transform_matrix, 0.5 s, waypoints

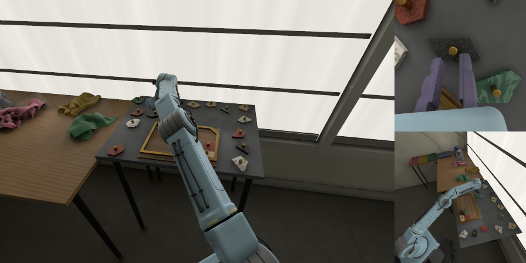R 867 -57 902, 51 17 -84, 30 -95 0, 21. Base. Head -27 40. Camera 16 146 1446, 68 -35 -64, -45 -89 0
matrix: 0.804 0.301 0.513 0.867 0.251 -0.954 0.165 -0.057 0.539 -0.004 -0.842 0.902; gripper: 0.021
base: 0.000 0.000 0.000
head: -0.470 0.698

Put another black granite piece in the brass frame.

matrix: 0.805 0.232 0.545 0.878 0.189 -0.973 0.135 -0.056 0.562 -0.005 -0.827 0.899
